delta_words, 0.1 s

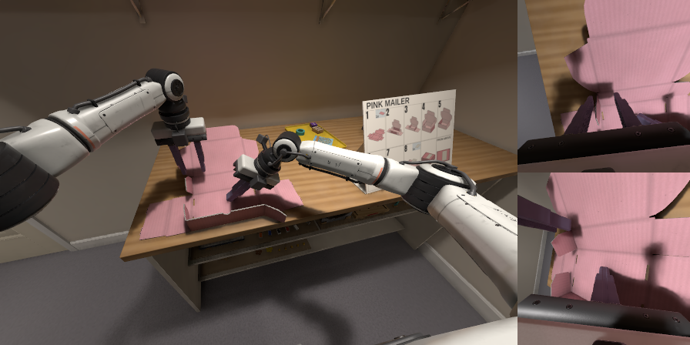R -92 421 379, -62 78 8, 78 60 20, 0. L -216 356 444, -3 100 9, 97 0 25, 50. Base. Head -14 40. Camera 1258, 0 64 77, 100 0 0

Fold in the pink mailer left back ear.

R down 23 near 5 tipnear 1 tipright 2 L left 12 down 13 near 8 tipnear 3 tipright 1 B500500500
